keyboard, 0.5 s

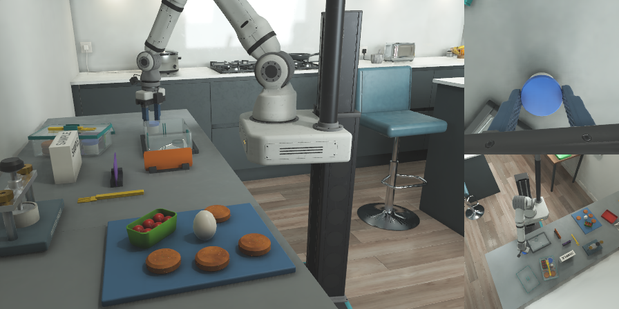R -306 341 1425, -5 100 3, 50 0 86, 50. Base. Camera 383, -1 32 95, 100 2 0

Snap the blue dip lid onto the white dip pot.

> r8 x10
